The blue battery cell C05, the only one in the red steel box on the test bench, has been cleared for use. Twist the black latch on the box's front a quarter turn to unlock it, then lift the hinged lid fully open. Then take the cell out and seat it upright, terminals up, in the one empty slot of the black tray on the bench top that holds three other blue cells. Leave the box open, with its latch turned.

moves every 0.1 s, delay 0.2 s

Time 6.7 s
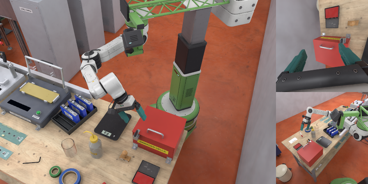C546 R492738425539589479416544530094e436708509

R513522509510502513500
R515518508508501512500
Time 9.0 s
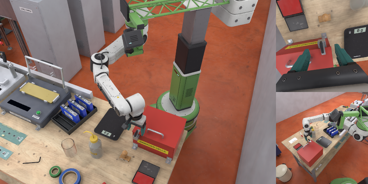C546 R498774433500600500410500543063e449709499

hold
R500500500500500500500
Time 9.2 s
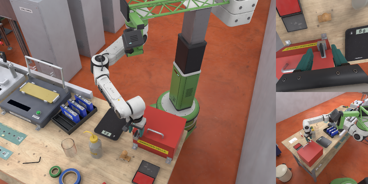C546 R498778433500600500410500543045e449711499

R500499500500500500475
hold
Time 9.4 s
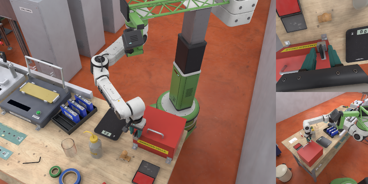C546 R498778433500600500410500543027e449711499

R500499500500500500500
hold
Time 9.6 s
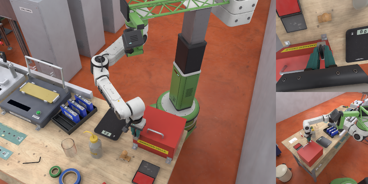C546 R498778433500600500410500543009e449711499

hold
hold
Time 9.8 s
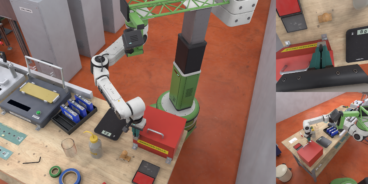C546 R498778433500600500410500543008e449711499

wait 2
R500500500500490500500
R500500500500477500500
R500500500500463500500
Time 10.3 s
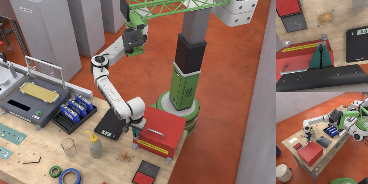C546 R498778433500600500409500541008e449711499

R500500500500453500500
R500500500500447500500
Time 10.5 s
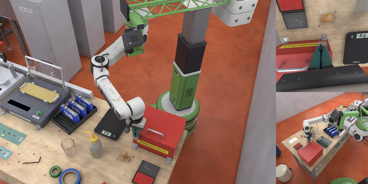C546 R498778433500600500402500521008e449711499

R500500500500445500500
R500500500500445500500
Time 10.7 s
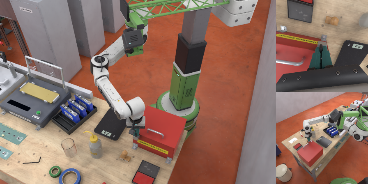C546 R498778433500600500401500485008e448712499

R500500501500447501500
R501500501500457501500
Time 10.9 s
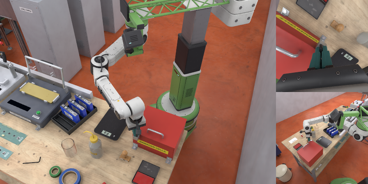C546 R498778433500600500415500447008e448712499

R501500501501470500516
R501500501501484500500
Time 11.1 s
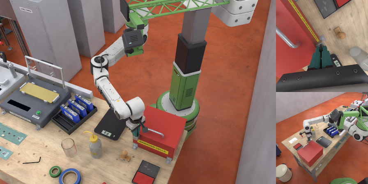C546 R498778433500600499440499420008e448712499

hold
R501500501500499500500
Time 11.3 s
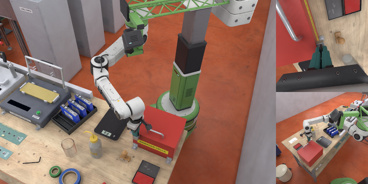C546 R498778433500600500456500410008e448712499

hold
R500499500
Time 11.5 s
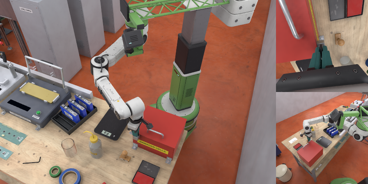C546 R498778433500600500458500409018e449712499

hold
hold
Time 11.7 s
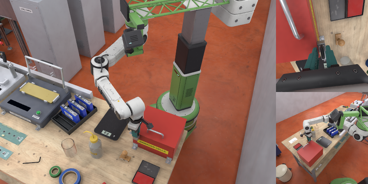C546 R498778433500600500458500409024e448712499

hold
R500498500
R500492500e500492500
R500484500e500484500
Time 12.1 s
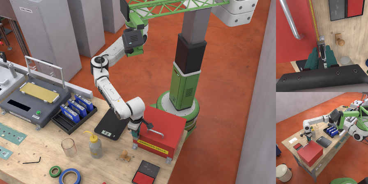C546 R498778433500600500458500409024e449712499

R500477500e500478500
R500474500e500476500
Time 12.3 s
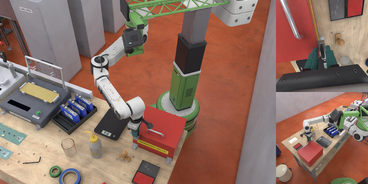C546 R498776433500600500458500409024e449709499

R500472500e500475500
R500475501e500476500
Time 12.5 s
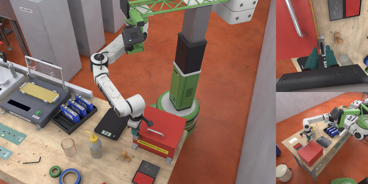C546 R498770433500600500458500409024e449704499

R500480501e500480500
R501484500e500484500
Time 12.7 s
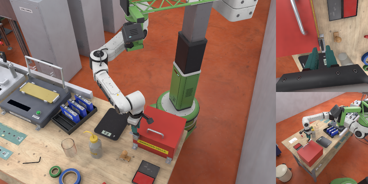C546 R498764433500600500458500409024e448698499

R501480500e500481500
R500478500e500478500
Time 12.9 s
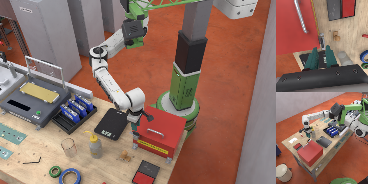C546 R498761433500600500458500409024e448695499

R500481500e500479500
R500488500e500484500
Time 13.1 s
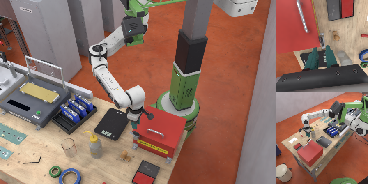C546 R498756433500600500458500409024e449690499

hold
R500498501
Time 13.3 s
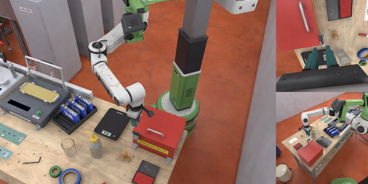C546 R498752433500600500458500409024e449686499

hold
hold
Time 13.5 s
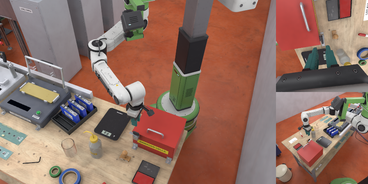C546 R498752433500600500458500409024e449686499

hold
hold
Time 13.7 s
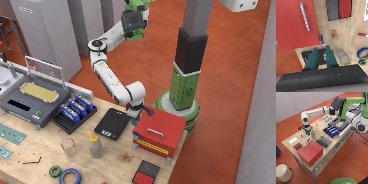C546 R498752433500600500458500409024e448686499

Re499512500
hold
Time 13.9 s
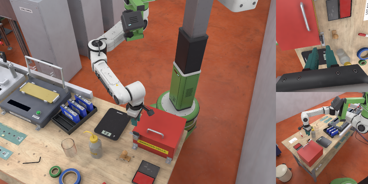C546 R498752433500600500458500409024e448686499

hold
hold
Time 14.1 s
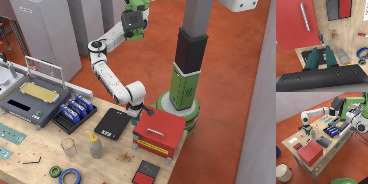C546 R498752433500600500458500409024e448689499

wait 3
R507503500498500496500
R515507499496500492504
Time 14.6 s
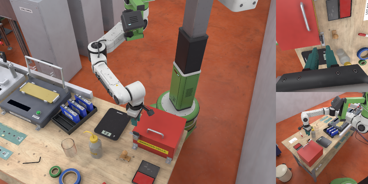C546 R498752433500600500458500409024e448689499

R522510500494500487500
R526512499493500485500
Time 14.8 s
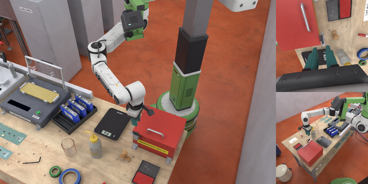C546 R500753433504600498458500409024e447691500

R528513500492500484500
R529512499492500483503
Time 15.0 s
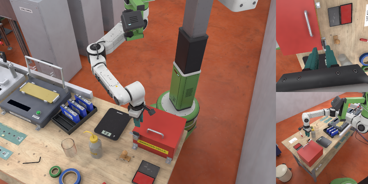C546 R505755433514599494458500409024e445696501

R528511499492500483500
R527511499492501483500
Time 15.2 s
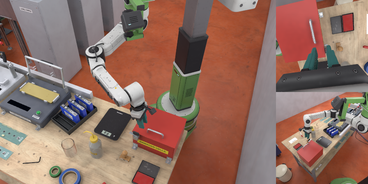C546 R511758433525596488458500409028e443702504

R527513500492501484500
R525516500493500485500
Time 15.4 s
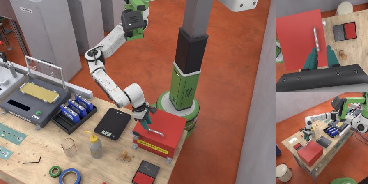C546 R517760432537591482458500409028e442709506

R519522500495500489500
R510526500497500493500
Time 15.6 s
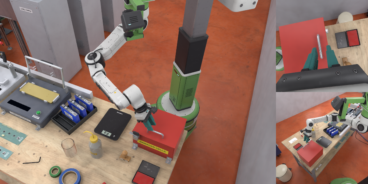C546 R523763432547585477457500410027e442717509

R504525500
R501520500
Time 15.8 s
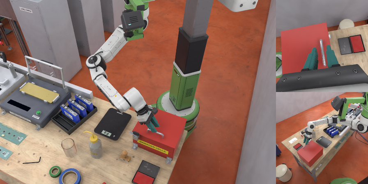C546 R526768432553581475457500410027e443723511

R500511500
hold
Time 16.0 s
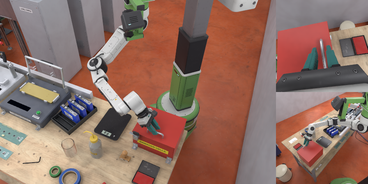C546 R527774432554580474457500410027e443725512

R500500501
R500500501500500500479
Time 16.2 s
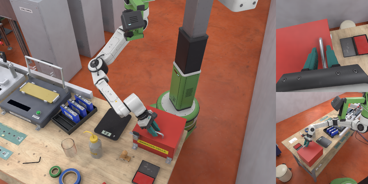C546 R527775432554580474457500410027e443726512

hold
hold
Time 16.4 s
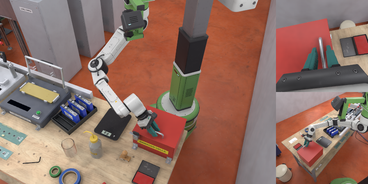C546 R527775432554580474457500410027e443726512

R501499500
hold
hold
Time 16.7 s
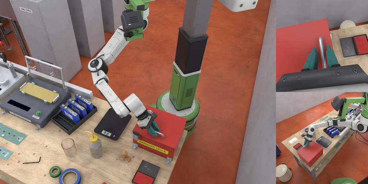C546 R527776432554580474457500410027e443726512

hold
hold
